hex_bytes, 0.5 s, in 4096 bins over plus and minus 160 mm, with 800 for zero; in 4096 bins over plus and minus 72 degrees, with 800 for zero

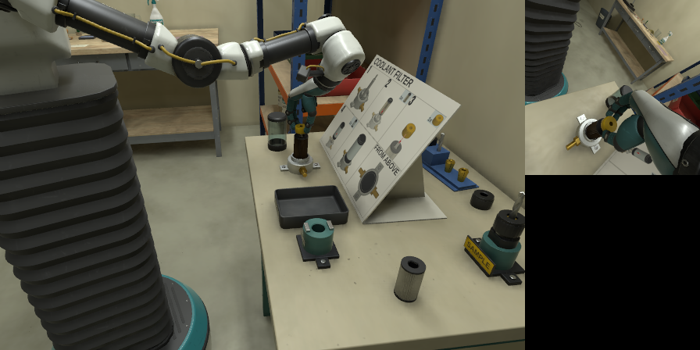R 95 364 849, 0 100 0, -62 0 79, 23, tips 16 27 124, 25 66 125, 7 66 125, -10 42 56, -22 42 51. Base. Camera 491, -1 52 86, 100 2 0

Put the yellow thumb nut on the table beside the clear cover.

7488847227FD801890E867ED77D8497FE83C81E80A85182D800800800800800800800800800
